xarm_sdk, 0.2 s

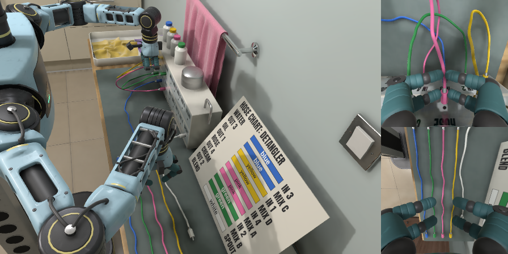R 363 -261 907, 0 0 -100, 100 0 0, 24, tips 19 -20 109, 19 20 109, -19 20 109, -19 -20 109. L 485 286 899, 0 0 -100, 5 100 0, 1, tips 19 8 109, 19 -9 109, -19 -12 108, -19 13 109. Base. Camera 224 -723 1590, 31 65 -69, 93 -34 10
right.set_servo_cartesian([362.5, -261.2, 907.1, 179.9, 0.1, 89.9])
right.set_gripper_position(183)
right.move_thumb(18.6, -20.0, 109.0)
right.move_index(18.6, 20.3, 109.3)
right.move_middle(-18.6, 20.3, 108.9)
right.move_ring(-18.6, -20.3, 109.3)
left.set_servo_cartesian([485.3, 286.4, 899.0, -179.7, -0.1, 177.1])
left.set_gripper_position(7)
left.move_thumb(18.6, 8.1, 109.5)
left.move_index(18.6, -9.1, 109.3)
left.move_middle(-18.6, -12.3, 108.5)
left.move_ring(-18.6, 12.5, 108.6)
base.move(0.0, 0.0, 0.0)

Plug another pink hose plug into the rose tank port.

right.set_servo_cartesian([362.4, -261.2, 907.1, 179.9, 0.1, 89.9])
right.move_thumb(18.6, -20.4, 109.0)
right.move_index(18.6, 20.8, 108.8)
right.move_middle(-18.6, 20.6, 108.8)
right.move_ring(-18.6, -20.9, 108.6)
left.set_servo_cartesian([489.3, 286.6, 899.4, -179.8, 0.0, 177.0])
left.set_gripper_position(0)
left.move_thumb(18.6, 4.4, 106.9)
left.move_index(18.6, -2.2, 104.9)
left.move_middle(-18.6, -6.9, 105.2)
left.move_ring(-18.6, 6.9, 104.7)
base.move(-0.1, 0.0, 0.0)
